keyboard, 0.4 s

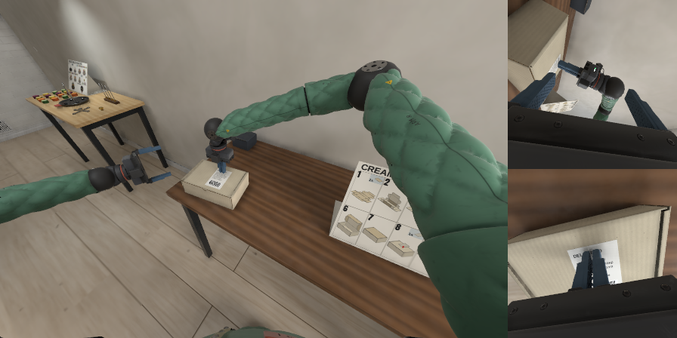R -143 528 582, 0 100 0, 92 0 -38, 4. L -367 438 532, 86 3 52, -9 -97 20, 110. Base. Head 0 41. Camera 626, 0 67 75, 100 0 0

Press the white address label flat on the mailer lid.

R> f5 s1 z37 L> s1
